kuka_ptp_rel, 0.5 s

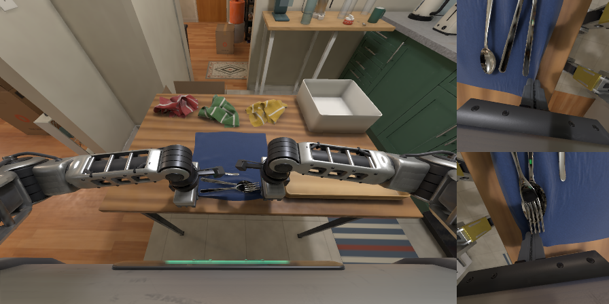R joints 50 40 -82 124 54 -92 -8, 298 -116 863, 1 -1 -100, 100 -2 1, 2. L joints 49 39 -83 126 51 -93 -6, 283 107 863, 3 0 -100, -100 2 -3, 2. Torso joints 475. Base. Head 0 54. Camera 112 0 1338, 58 0 -81, 0 -100 0

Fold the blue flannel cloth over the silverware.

R: PTP_REL {A1 0.84, A2 0.51, A3 1.71, A4 -0.60, A5 5.09, A6 -0.81, A7 -1.58}
R: GRIP(0.0)
L: PTP_REL {A1 1.20, A2 0.09, A3 2.31, A4 -1.83, A5 6.58, A6 -0.66, A7 -2.49}
L: GRIP(0.3)
